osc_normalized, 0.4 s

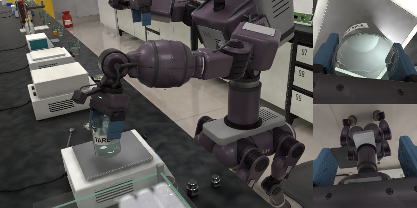R 525 -74 330, 0 0 -100, 0 -100 0, 94. L 867 472 171, 29 8 -96, 30 -96 1, 73. Camera 1030 1216 574, -35 -84 -42, -91 42 -7

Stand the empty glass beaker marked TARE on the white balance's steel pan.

[0.000, 0.000, 0.000, 0.000, 0.000, 0.000, -1.00, 0.000, 0.002, -0.031, 0.000, 0.000, 0.000, -0.45]
